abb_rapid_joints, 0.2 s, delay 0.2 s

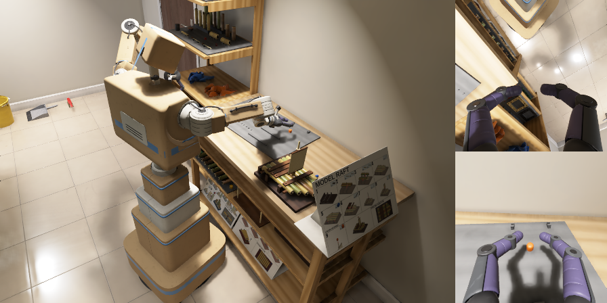R joints 92 20 -128 74 -23 -54 -121, 675 -287 86, 90 -24 -38, -25 -97 0, 28, tips 0 -22 146, 0 22 147. L joints 139 38 -121 126 -73 31 126, 315 287 192, -4 6 -100, -70 71 7, 28, tips 0 22 130, 0 -22 131. Torso joints 456. Base. Camera -661 -1065 1010, 58 55 -60, 69 -73 1
T_ROB_R: MoveAbsJ [91.8,20.4,-128.4,74.2,-23.5,-53.9,-121.3], vmax, fine, tool0;
T_ROB_R: g_MoveTo 27.7;
T_ROB_R: Set_thumb [0.0,-22.1,146.4];
T_ROB_R: Set_index [0.0,22.2,147.0];
T_ROB_L: MoveAbsJ [139.0,37.6,-121.4,125.8,-73.0,30.5,126.0], vmax, fine, tool0;
T_ROB_L: g_MoveTo 27.7;
T_ROB_L: Set_thumb [0.0,22.4,130.0];
T_ROB_L: Set_index [0.0,-21.8,130.8];
Set_torso [456.1];
Set_base [0.0,0.0,0.0];

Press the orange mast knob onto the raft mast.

T_ROB_R: MoveAbsJ [83.9,17.4,-129.3,61.7,-12.5,-49.2,-128.5], vmax, fine, tool0;
T_ROB_R: g_MoveTo 26.8;
T_ROB_R: Set_index [0.0,21.3,147.0];
T_ROB_L: g_MoveTo 28.2;
T_ROB_L: Set_thumb [0.0,22.7,129.9];
T_ROB_L: Set_index [0.0,-21.8,130.9];
Set_base [0.0,0.2,0.0];
